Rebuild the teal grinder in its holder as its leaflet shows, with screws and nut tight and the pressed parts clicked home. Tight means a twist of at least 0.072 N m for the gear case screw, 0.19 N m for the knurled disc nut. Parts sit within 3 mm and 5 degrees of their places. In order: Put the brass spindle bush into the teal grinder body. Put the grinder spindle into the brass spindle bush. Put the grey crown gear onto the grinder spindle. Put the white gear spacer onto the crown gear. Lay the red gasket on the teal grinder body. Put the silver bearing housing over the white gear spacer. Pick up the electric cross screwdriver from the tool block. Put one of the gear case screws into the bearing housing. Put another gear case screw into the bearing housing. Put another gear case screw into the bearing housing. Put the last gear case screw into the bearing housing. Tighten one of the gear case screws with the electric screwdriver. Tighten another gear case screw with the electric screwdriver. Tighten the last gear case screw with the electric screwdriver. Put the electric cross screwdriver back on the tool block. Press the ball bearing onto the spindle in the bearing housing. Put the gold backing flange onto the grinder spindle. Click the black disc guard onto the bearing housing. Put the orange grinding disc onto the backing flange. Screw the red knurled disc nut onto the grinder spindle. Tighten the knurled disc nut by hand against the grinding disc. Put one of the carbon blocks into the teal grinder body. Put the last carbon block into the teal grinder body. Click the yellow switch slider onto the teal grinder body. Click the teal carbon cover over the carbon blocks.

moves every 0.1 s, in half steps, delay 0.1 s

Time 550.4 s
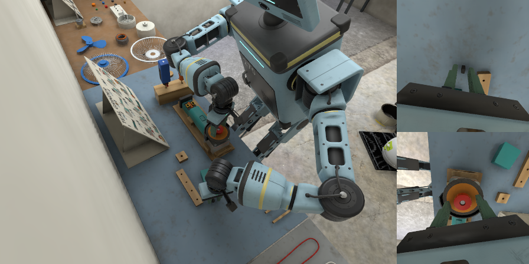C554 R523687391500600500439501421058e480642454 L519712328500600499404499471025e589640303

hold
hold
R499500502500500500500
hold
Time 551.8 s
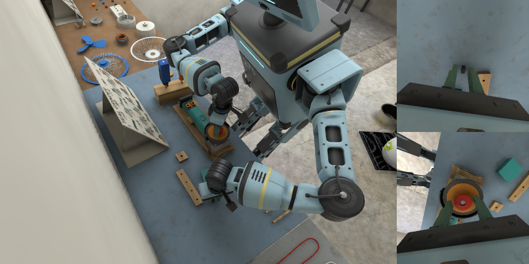C554 R523687391500600501463501407049e480641454 L519712328500600499404499471025e589640303

hold
R500500500500500500497
hold
R500500500500500500497
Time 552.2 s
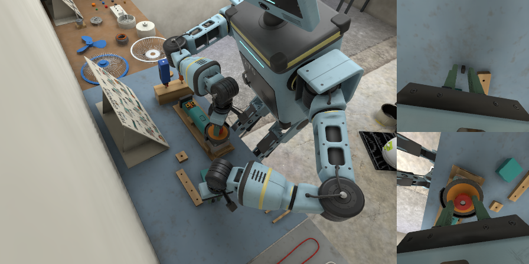C554 R523687391500600501463501407043e480641454 L519712328500600499404499471025e589640303

hold
R500500500500500500497
hold
R500500500500500500497
hold
R500500500500500500497
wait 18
R500500500500518500500
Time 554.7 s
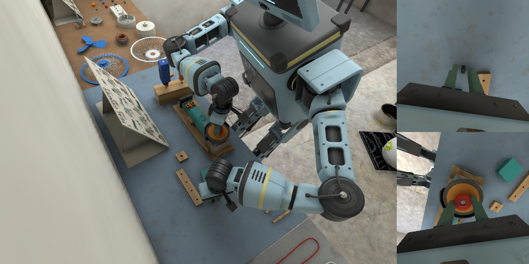C554 R523687391500600501463501407038e480641454 L519712328500600499404499471025e589640303

R500500500500550500500
R500500500500572500500
R500500500500578500500
R501500498500580500500
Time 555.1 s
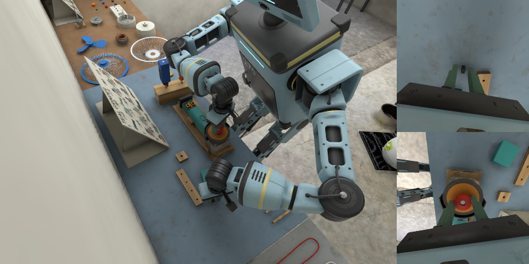C554 R523687391500600500430501428038e480643454 L519712328500600499404499471025e589640303

R501500498502580501500
R500500500502580501500
R500500500500580500500
R500500500500580500500
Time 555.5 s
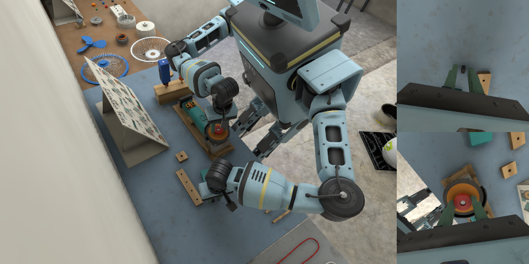C554 R523687391500600501402500480038e482646453 L519712328500600499404499471025e589640303

R500500500500580500500
R500500500500580500500
R501500498500580500500
R501500498500580500500
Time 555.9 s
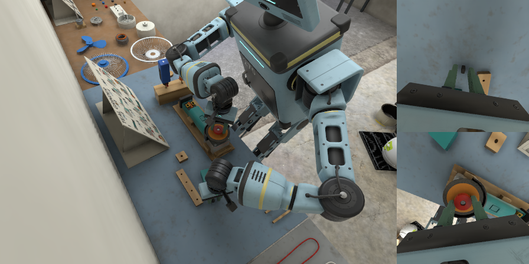C554 R523687391501600500408501539038e483650454 L519712328500600499404499471025e589640303

R500502500500580500500
R500502500500578500500
R500502500500580500500
R500500500500580500500
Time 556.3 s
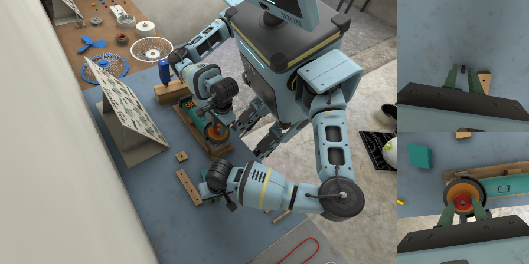C554 R523687391501600500445500584038e484654454 L519712328500600499404499471025e589640303

R500500500500580500500
R500500500500580500500
R500500500500580500500
R500500500500580500500
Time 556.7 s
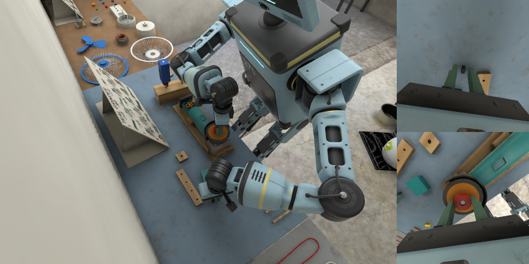C554 R523687390501600500502500600038e487659453 L519712328500600499404499471025e589640303

R500500500500562500500
R500500500500530500500
hold
hold
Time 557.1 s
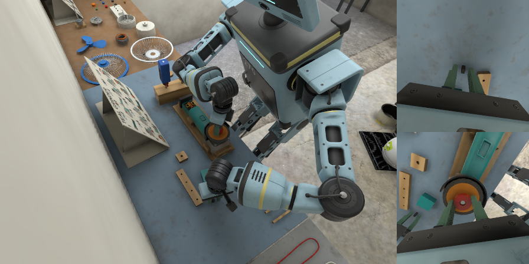C554 R523687390501600499537500593038e489662453 L519712328500600499404499471025e589640303

R500500500500500500520
hold
hold
hold
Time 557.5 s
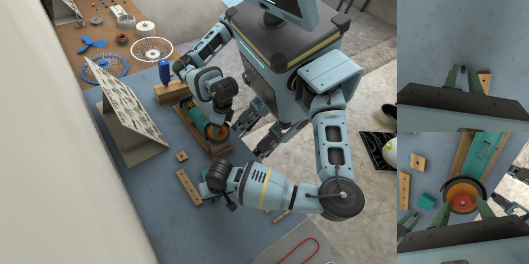C554 R523687390501600499538500593058e489663453 L519712328500600499404499471025e589640303

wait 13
R500500500500486500500
R500500500500462500500
R500500500500444500500
R500500500500438500500
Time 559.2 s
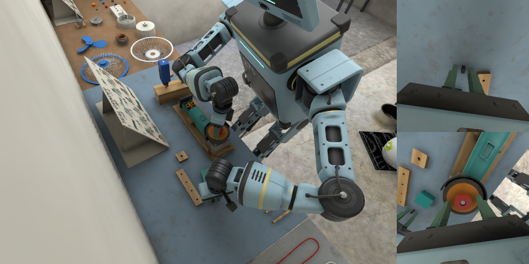C554 R523687390501600499525500597058e489662453 L519712328500600499404499471025e589640303

R500500500500438500500
R502500501500438500500
R500500500500438500500
R500500500500438500500
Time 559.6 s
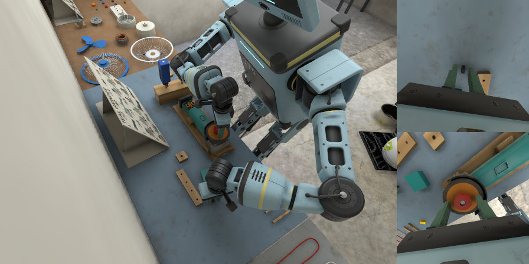C554 R523687391501600500479500598058e487658453 L519712328500600499404499471025e589640303

R499500502500438500500
R499500502500438500500
R500500500500440500500
R499500497500440500500
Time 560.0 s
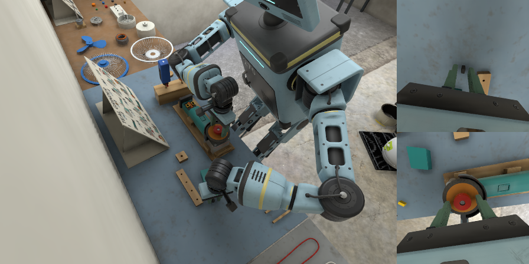C554 R523687391501600500437500578058e485655454 L519712328500600499404499471025e589640303

R498500499500438500500
R500500500501436498500
R502500501500438500500
R502500501498440499500
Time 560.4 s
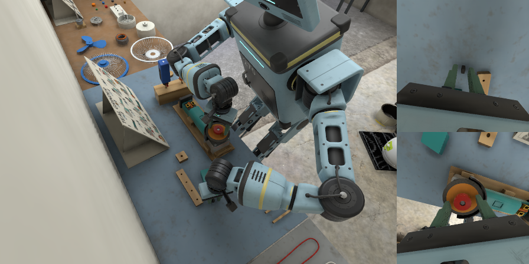C554 R523687391501600501409501541058e484652454 L519712328500600499404499471025e589640303

R502500501498440499500
R500500500500438500500
R500500500500438500500
R500500500500438500500
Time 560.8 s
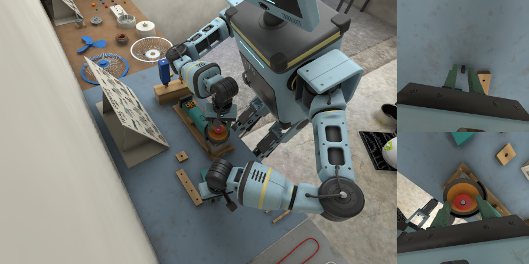C554 R523687391501600500400501497058e483650454 L519712328500600499404499471025e589640303

R499500502500438500500
R499500502500438500500
R500500500500438500500
R499500497500438500500
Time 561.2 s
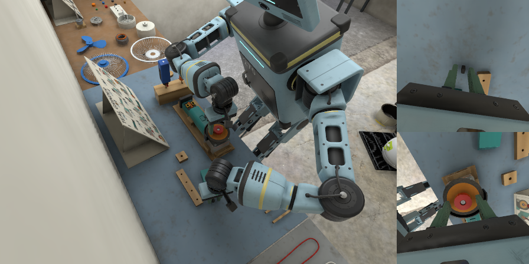C554 R523687391501600501412501452058e482648454 L519712328500600499404499471025e589640303

R501500498500438500500
R500498500500440500500
R500498500500440500500
R500500500500452500500
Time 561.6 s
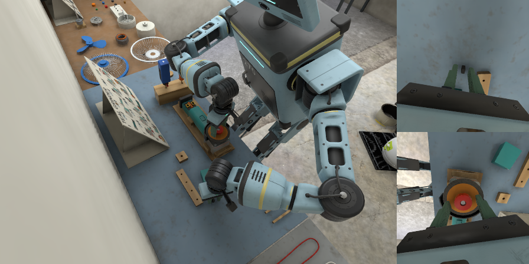C554 R523687391501600501439501421058e481645453 L519712328500600499404499471025e589640303

R500502500500476500500
hold
hold
hold
